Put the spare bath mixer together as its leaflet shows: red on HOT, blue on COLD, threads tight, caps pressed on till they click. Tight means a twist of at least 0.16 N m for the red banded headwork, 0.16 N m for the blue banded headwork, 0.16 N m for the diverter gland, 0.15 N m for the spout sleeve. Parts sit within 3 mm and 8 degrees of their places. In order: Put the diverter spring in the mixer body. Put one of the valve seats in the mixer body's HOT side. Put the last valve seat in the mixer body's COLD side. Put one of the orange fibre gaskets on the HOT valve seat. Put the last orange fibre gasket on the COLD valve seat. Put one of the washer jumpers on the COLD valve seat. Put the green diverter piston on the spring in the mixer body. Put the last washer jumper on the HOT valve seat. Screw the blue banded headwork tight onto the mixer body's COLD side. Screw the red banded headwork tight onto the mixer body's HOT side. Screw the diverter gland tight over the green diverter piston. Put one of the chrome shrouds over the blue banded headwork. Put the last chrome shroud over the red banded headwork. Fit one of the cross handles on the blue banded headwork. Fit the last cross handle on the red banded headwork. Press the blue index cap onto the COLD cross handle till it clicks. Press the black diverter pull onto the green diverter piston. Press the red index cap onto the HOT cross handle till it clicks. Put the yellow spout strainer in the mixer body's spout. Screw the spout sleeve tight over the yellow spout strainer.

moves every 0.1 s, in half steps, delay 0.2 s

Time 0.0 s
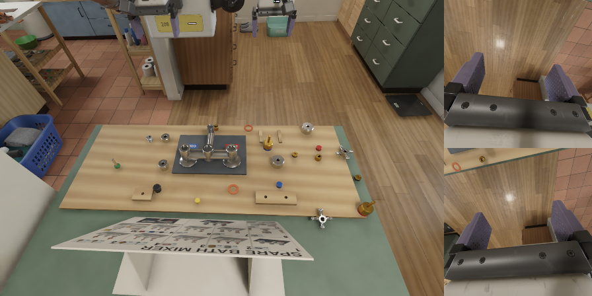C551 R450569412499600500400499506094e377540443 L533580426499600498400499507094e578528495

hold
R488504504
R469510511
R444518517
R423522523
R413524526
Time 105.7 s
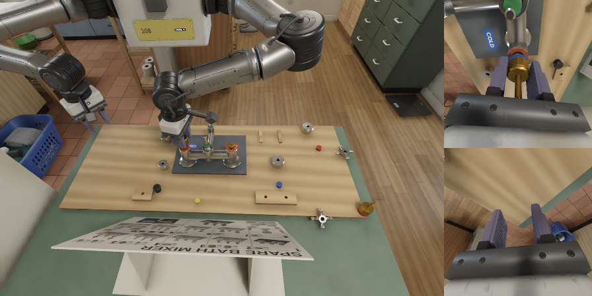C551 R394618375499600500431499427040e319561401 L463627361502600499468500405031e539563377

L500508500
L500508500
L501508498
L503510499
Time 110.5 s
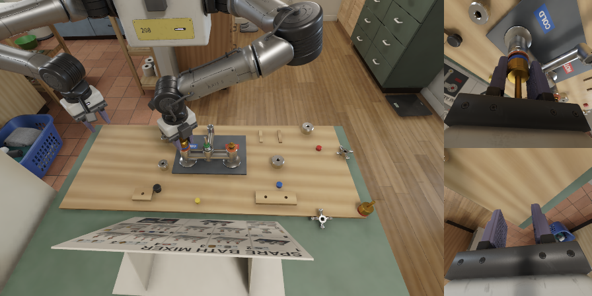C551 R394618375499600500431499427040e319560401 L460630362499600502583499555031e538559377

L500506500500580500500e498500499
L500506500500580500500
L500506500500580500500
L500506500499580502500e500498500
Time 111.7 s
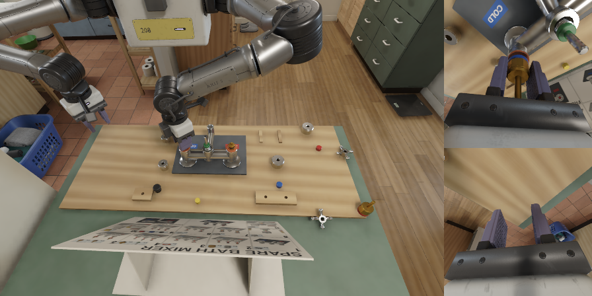C551 R394618375499600500431499427040e319560401 L462630363502600501554500416031e537557377

L503502499
L501500498
L503498499
L503496499
Le500490500
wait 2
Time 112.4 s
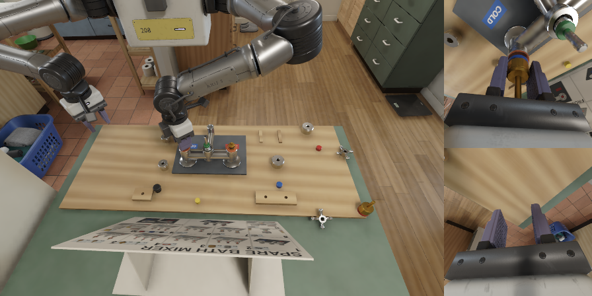C551 R394618375499600500431499427040e319560401 L462630363502600501552500415031e537557377

hold
L503498499
L503500499
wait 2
L504502500500500500514
L504502500500500500511
hold
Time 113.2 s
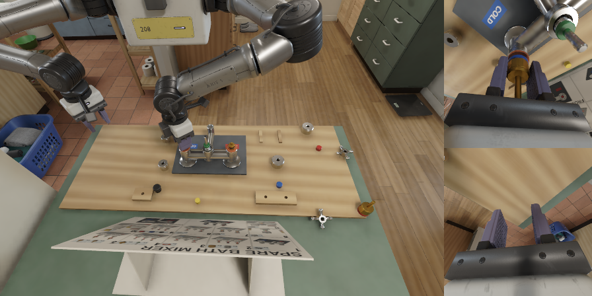C551 R394618375499600500431499427040e319559401 L462630363502600501552500415031e537557377

L502500501
hold
hold
hold
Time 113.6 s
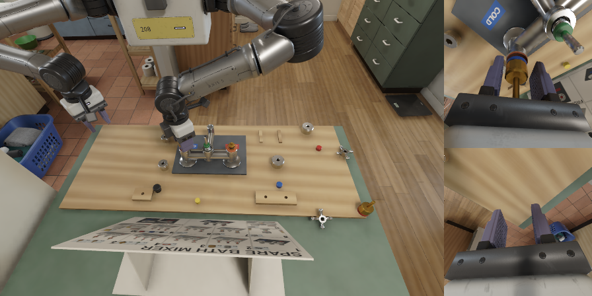C551 R394618375499600500431500427040e319559401 L463630362502600501552500415042e537557377

hold
L500500500500490500500
L498500499500468500500
L500500500500440500500
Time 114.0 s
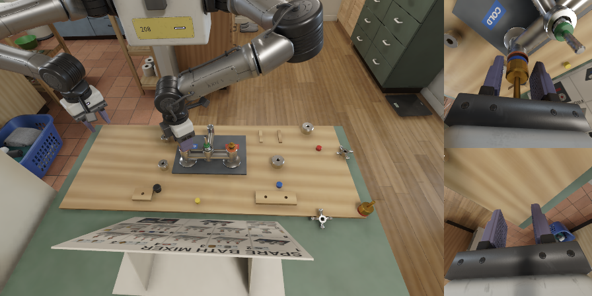C551 R394618375499600500431499427040e319559401 L463630363502600501553500415042e537557377

L500500500500416500500
L500502500501402498500e498500499
L500502500501396498500e496498498
L500498500500396500500e500502500
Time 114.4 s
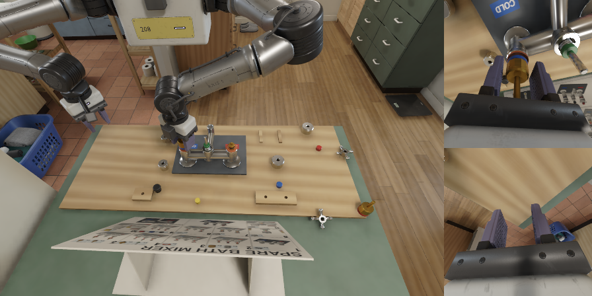C551 R394618375499600500431499427040e319559401 L462630363501600501587500451042e538558377

L500498500500396500500e502504501
L500502500500396500500e500506500
L500500500500394500500e502506501
L500500500500394500500e502504501
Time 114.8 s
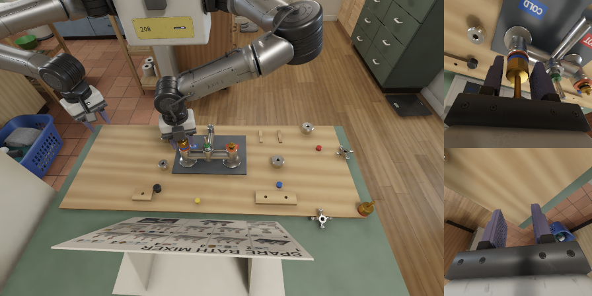C551 R394619375499600500431499427040e319559401 L460630362500600502596499526042e537558377

L500502500500396500500e500506500
L500498500500396500500e500504500
L501500498500396500500e500504500
L500500500500396500500e500506500
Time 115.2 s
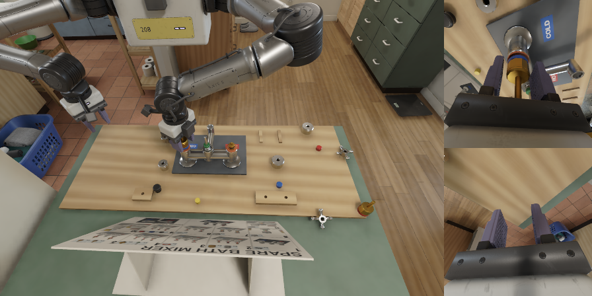C551 R394618375499600500431499427040e319560401 L460630361498600502549499587042e538559377

L500500500500396500500e502506501
L500500500500394500500e502506501
L500500500501394498500e500506500
L500500500501396498500e500506500
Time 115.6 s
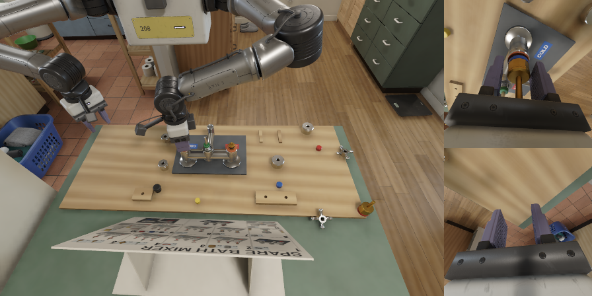C551 R394618375499600500431499427040e320559401 L460630359498600500473499596042e538560377

L500500500500396500500e502506501
L500500500500396500500e502506501
L500500500500396500500e504508502
L500500500500396500500e504508502
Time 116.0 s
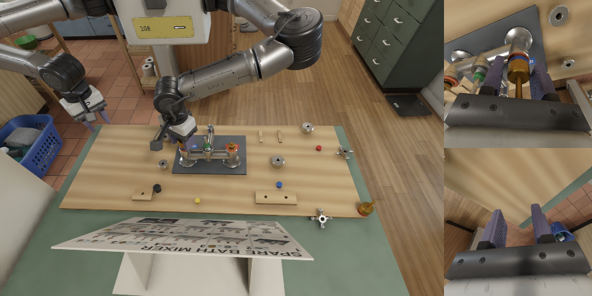C551 R394618375499600500431499427040e319559401 L462630359499600499413500549042e538561377

L502502501500396500500e504506502
L502500501500396500500e504506502
L500500500500396500500e502506501
L498500499500394500500e502508501
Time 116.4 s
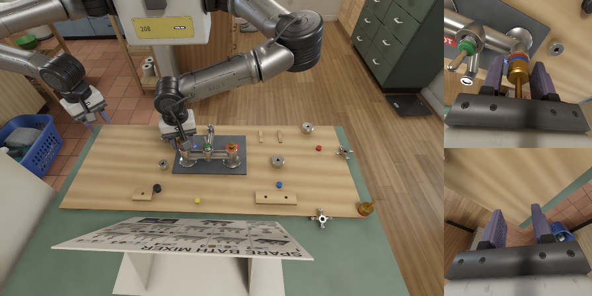C551 R394618375499600500431499427040e319559401 L463630360500600498404500473042e539563377

L497500501500396500500e502508501
L500500500500408500500e504508502
L502500501500428500500e504506502
L500500500500454500500
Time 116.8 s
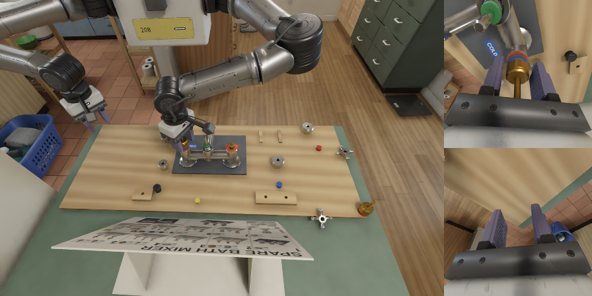C551 R394618375499600500431499427040e319560401 L463630361501600499450500414042e539565377

L500500500500480500500
hold
hold
hold
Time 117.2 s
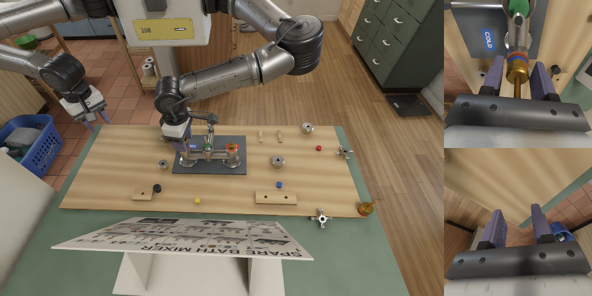C551 R394618375499600500431499427040e319560401 L463630361501600500477500403042e540566378

L498500499500500500497
hold
L500500500
L500500500500500500497
L500500500500500500497
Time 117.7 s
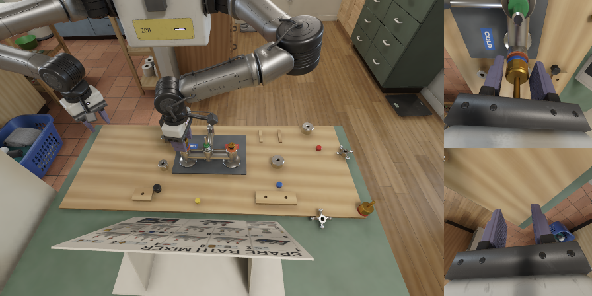C551 R394618375499600500431499427040e319560401 L463630361501600500477500403039e539566378

hold
L500500500500500500497
hold
L500500500500500500497
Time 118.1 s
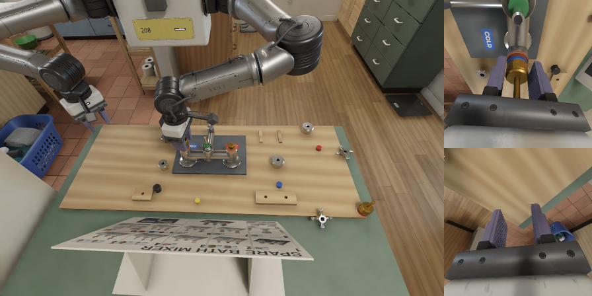C551 R394618375499600500431499427040e319560401 L463630361501600500477500403033e539566378

hold
L501500498500500500497
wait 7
L501502498
L501502498500504500500
L500502500500518500500
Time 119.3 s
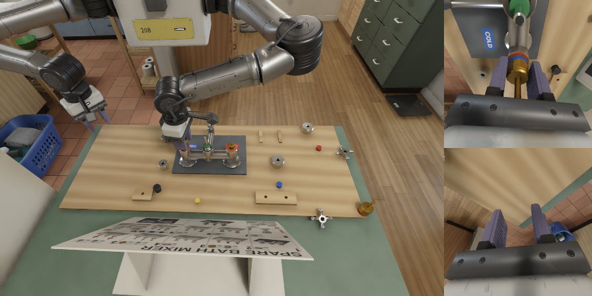C551 R394618375499600500431499427040e319560401 L463630362501600500477500403032e540566378

L500502500500536500500
L500502500500556500500
L501502498500574500500e498492499
L501502498500582500500e496488498
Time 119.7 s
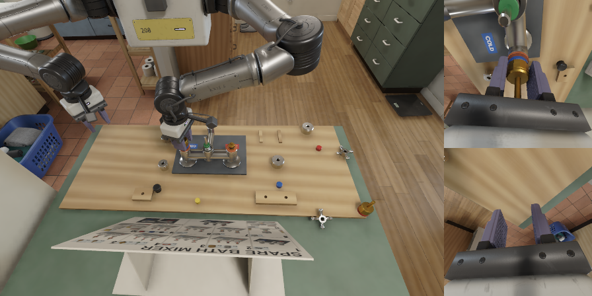C551 R394618375499600500431499427040e319560401 L463630361501600499459500409032e539566378

L500502500500584500500e496492498
L500502500500582500500e498496499
L500502500500582500500e501494498
L502502501500582500500e498494499
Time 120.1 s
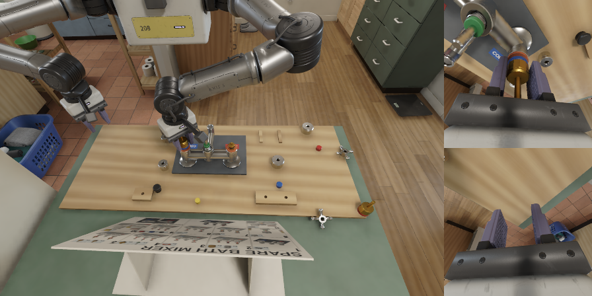C551 R394618375499600500431499427040e320559401 L463630360501600499414500449032e539564377

L502502501500582500500e500496500
L502500501500584500500e500496500
L502500501500584500500e498496499
L502500501500582500500e498494499
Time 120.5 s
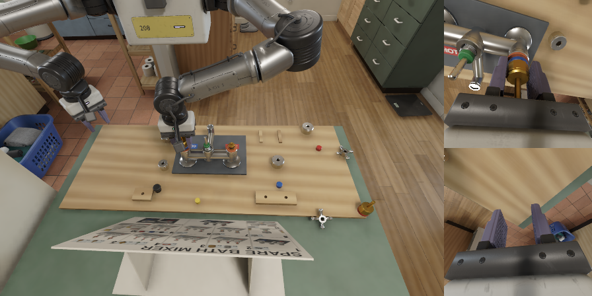C551 R394618375499600500431499427040e319559401 L462631359499600498400499508032e539563377

L502500501500582500500e498492499
L504500502500582500500e500494500
L504500500500582500500e500496500
L504500500500582500500e500496500
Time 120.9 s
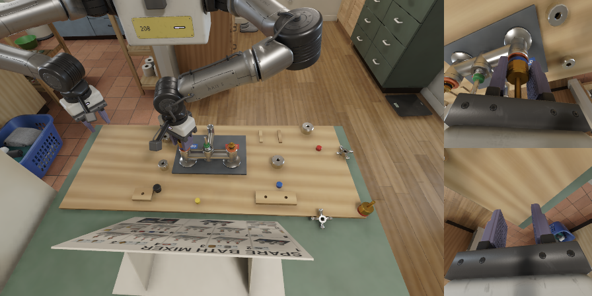C551 R394618375499600500431499427040e319559401 L461631359498600499424499565032e538561377

L504500500500582500500e500494500
L504500500500582500500
L503500499500582500500
L503500499500582500500
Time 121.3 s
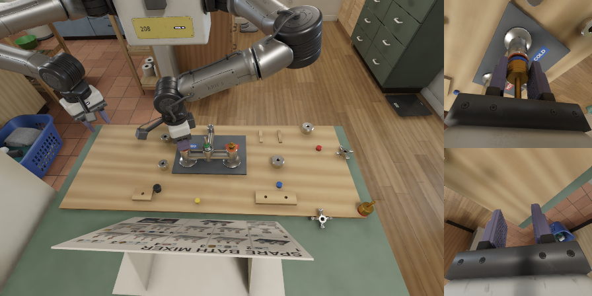C551 R394618375499600500431499427040e319559401 L460631360498600500475499597032e538560377

L503500499500582500500
Re500502500 L503500499500582500500e498490499
L503500497500582500500
L503498497500584500500
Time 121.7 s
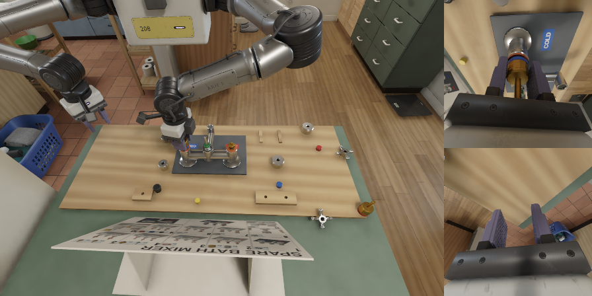C551 R394618375499600500431499427040e319559401 L459631361498600502536499593032e538560377

L503498497500582500500
L503498497498582499500
L503498497498582499500e500490500
L503498497500582500500e500490500
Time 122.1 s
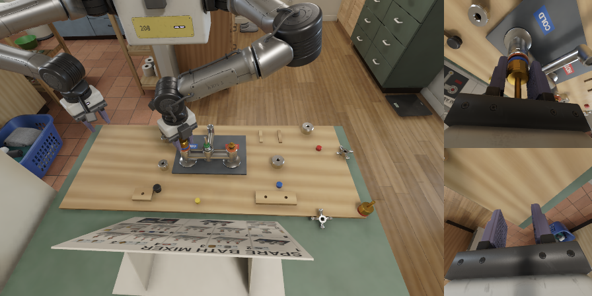C551 R394618375499600500431499427040e319560401 L460631362499600503584499555032e538559377

L503498497500584500500e500494500
L502498496500584500500e500496500
L502498496500582500500e498496499
L502498496497582501500e502496501
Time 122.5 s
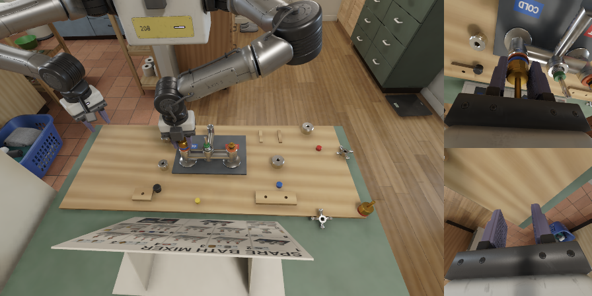C551 R394618375499600500431499427040e319560401 L461631363501600503600500495032e537558377

L502498496497582501500e502494501
L501498498500582500500e500496500
L501498498500580500500e500496500
L501498498500566500500e500496500
